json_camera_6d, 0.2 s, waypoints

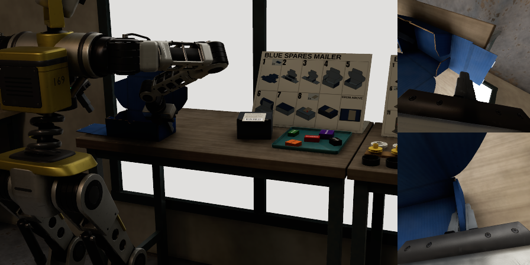R -110 -14 1991, 27 60 75, 91 9 -40, 9. L -412 -90 2073, 54 79 29, -80 37 48, 0. Base. Camera 541, -3 -96 -27
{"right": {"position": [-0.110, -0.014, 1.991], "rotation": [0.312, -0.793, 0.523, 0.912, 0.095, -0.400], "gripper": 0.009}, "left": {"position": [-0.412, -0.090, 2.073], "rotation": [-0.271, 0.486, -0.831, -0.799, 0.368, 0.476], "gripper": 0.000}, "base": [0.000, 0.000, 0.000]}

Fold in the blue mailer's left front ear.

{"right": {"position": [-0.109, -0.013, 1.991], "rotation": [0.357, -0.787, 0.504, 0.910, 0.172, -0.377], "gripper": 0.000}, "left": {"position": [-0.450, -0.084, 2.100], "rotation": [-0.275, 0.443, -0.853, -0.757, 0.447, 0.476], "gripper": 0.000}, "base": [0.000, 0.000, 0.000]}
